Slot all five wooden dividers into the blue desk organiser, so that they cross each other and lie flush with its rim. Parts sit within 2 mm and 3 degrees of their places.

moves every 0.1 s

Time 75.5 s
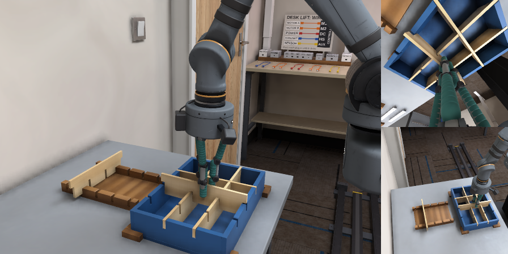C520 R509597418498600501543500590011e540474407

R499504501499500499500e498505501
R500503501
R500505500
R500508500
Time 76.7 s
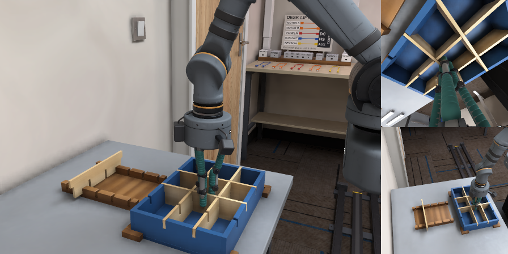C520 R509603419500600500542500591013e537478408

hold
hold
hold
hold
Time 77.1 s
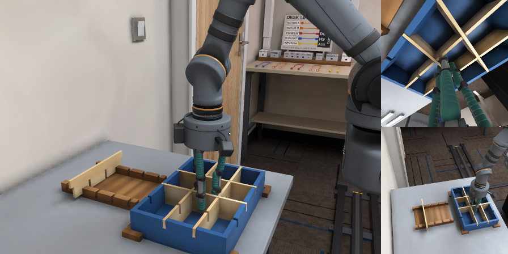C520 R509604419500600500543500591026e536479408

hold
hold
hold
R500494500
R500487500
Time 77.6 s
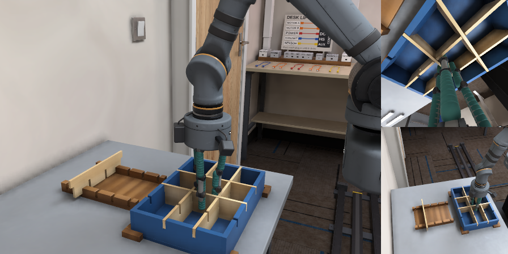C520 R509603419500600500542500591026e537478408

R500474500
R498465501
R495471502500503500500
R490483505500506500516
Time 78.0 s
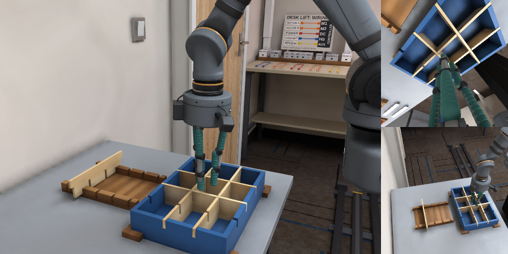C520 R508591419499600500544500590026e544472406

R480493510500512500500
R470498515500519500500
R461500519500526501500
R455502521500530502500
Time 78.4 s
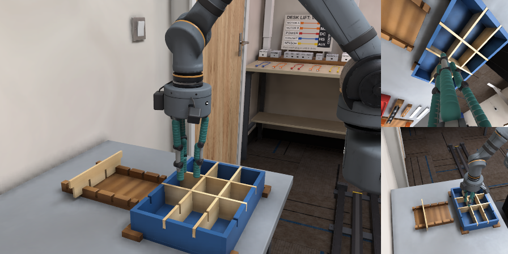C520 R496589425499600500567500574033e538475410

R452502523500531503500
R451501523500531503500
R451501524500531503500
R451501525500532503500
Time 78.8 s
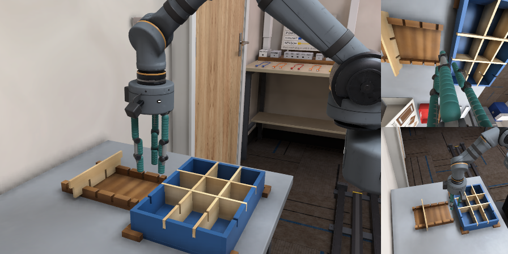C520 R475589435497600502593502535042e525485417

R450501526500532504500
R450500525499531504500
R451501524499530504500
R453503524499529504500
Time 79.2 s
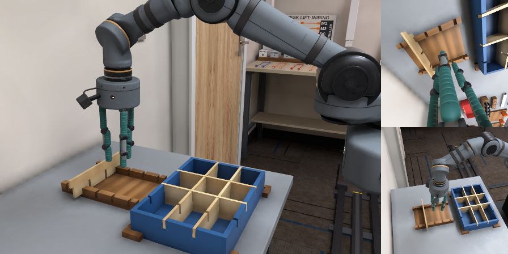C520 R454590445495600503599505488042e511499427

R459505520499525504500
R468505515499519503500
R481504508500511503500
R490502504500506502500
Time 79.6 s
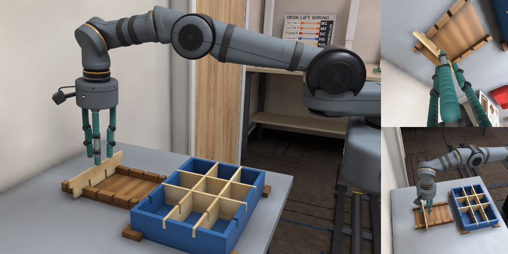C520 R441592452493600504591508459042e503516435

hold
hold
hold
hold
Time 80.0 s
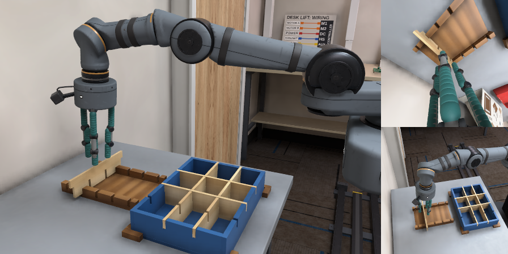C520 R439592452493600504590508458042e502518436

R499502500
R499505500
R500511500
R500517499
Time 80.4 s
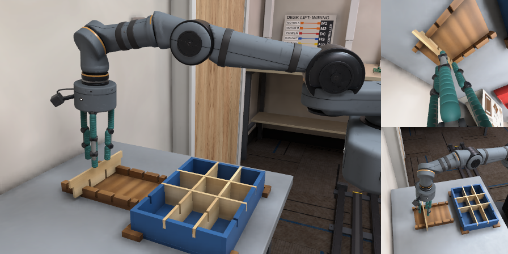C520 R439593452492600504590508458042e502519436

R500521499
R499520500
R499514500
R498507500
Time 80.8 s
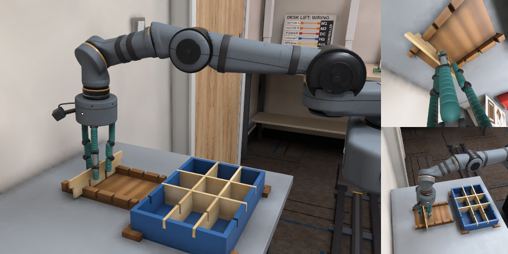C520 R439602452493600504590508458042e502523435

hold
hold
hold
R500500500500500500460
